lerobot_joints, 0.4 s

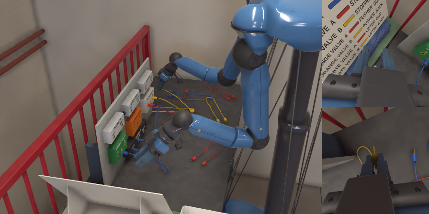R joints 23 14 84 8 -71 -14, 595 -404 129, 47 -6 -88, -16 -99 -2, 12. L joints 27 -16 136 -1 -72 1, 429 398 273, 65 35 -67, 47 -88 0, 28. Torso joints 772. Base. Camera 32 1381 1157, 25 -81 -53, -96 -28 -3
{"right_j1.pos": 23.2, "right_j2.pos": 14.4, "right_j3.pos": 84.3, "right_j4.pos": 7.8, "right_j5.pos": -71.3, "right_j6.pos": -14.2, "right_grip.pos": 13, "left_j1.pos": 27.0, "left_j2.pos": -16.1, "left_j3.pos": 135.9, "left_j4.pos": -1.1, "left_j5.pos": -72.2, "left_j6.pos": 1.1, "left_grip.pos": 30, "t1.pos": 772.1, "forward.pos": 0.0, "left.pos": 0.0, "turn_left.pos": 0.0}

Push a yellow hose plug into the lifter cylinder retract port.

{"right_j1.pos": 13.7, "right_j2.pos": 8.3, "right_j3.pos": 109.1, "right_j4.pos": 1.3, "right_j5.pos": -90.5, "right_j6.pos": -9.1, "right_grip.pos": 0, "left_j1.pos": 27.1, "left_j2.pos": -16.1, "left_j3.pos": 136.0, "left_j4.pos": -1.1, "left_j5.pos": -72.2, "left_j6.pos": 1.0, "left_grip.pos": 30, "t1.pos": 772.2, "forward.pos": 0.0, "left.pos": 0.0, "turn_left.pos": 0.0}
